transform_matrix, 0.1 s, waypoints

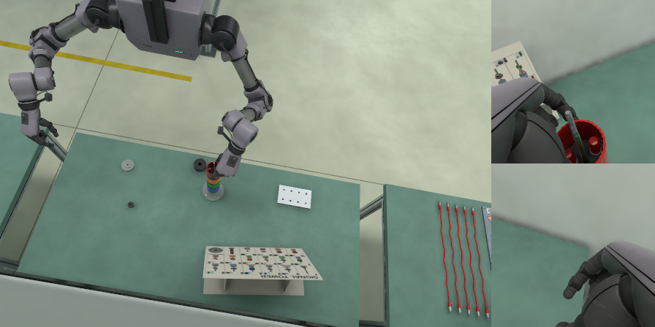R 466 -352 282, 0 33 -95, 99 -13 -4, 15, tips 15 26 125, 22 68 126, 5 43 74, -11 40 66, -27 37 59. L 460 274 258, -6 -37 -93, -100 6 4, 35, tips 15 -11 124, 23 -78 126, 5 -45 63, -12 -43 55, -28 -40 51. Base. Camera 955 352 1452, -42 3 -91, -15 98 10
right matrix: 0.141 0.990 0.004 0.466 0.936 -0.134 0.326 -0.352 0.324 -0.043 -0.945 0.282; gripper: 0.015; thumb: 0.015 0.026 0.125; index: 0.022 0.068 0.126; middle: 0.005 0.043 0.074; ring: -0.011 0.040 0.066; little: -0.027 0.037 0.059
left matrix: -0.044 -0.997 -0.060 0.460 -0.928 0.063 -0.367 0.274 0.370 0.040 -0.928 0.258; gripper: 0.035; thumb: 0.015 -0.011 0.124; index: 0.023 -0.078 0.126; middle: 0.005 -0.045 0.063; ring: -0.012 -0.043 0.055; little: -0.028 -0.040 0.051
base: 0.000 0.000 0.000

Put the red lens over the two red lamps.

right matrix: 0.140 0.990 0.006 0.466 0.937 -0.134 0.324 -0.352 0.321 -0.039 -0.946 0.282; gripper: 0.016; thumb: 0.015 0.025 0.125; index: 0.022 0.067 0.126; ring: -0.011 0.040 0.065
left matrix: -0.042 -0.998 -0.046 0.460 -0.927 0.056 -0.371 0.274 0.373 0.027 -0.928 0.255; gripper: 0.034; thumb: 0.014 -0.010 0.124; middle: 0.005 -0.044 0.063; ring: -0.012 -0.042 0.056; little: -0.027 -0.040 0.051
